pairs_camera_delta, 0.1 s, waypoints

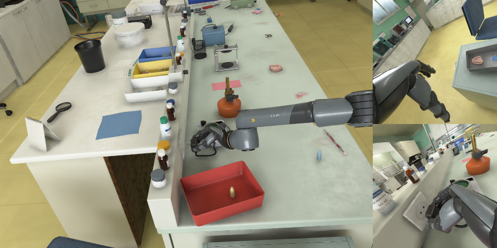R 34 76 1166, -81 48 32, 2 -53 85, 30, tips 16 22 123, 25 68 125, 6 68 125, -13 42 56. L 507 237 478, 14 81 56, 73 -47 50, 96, tips 17 13 122, 29 -106 123, 6 -107 125, -18 -107 121. Camera 792, -14 -81 -56

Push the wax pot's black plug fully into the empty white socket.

R: position x=+0 y=+0 z=+0 rotation rx=-0.4 ry=+0.0 rz=+0.0 grip=-15 thumb thumb_x=+5 thumb_y=+33 thumb_z=-11 index index_x=-1 index_y=-16 index_z=-5 middle middle_x=+0 middle_y=-17 middle_z=-6 ring ring_x=+0 ring_y=+0 ring_z=+0 | L: position x=+0 y=+0 z=+0
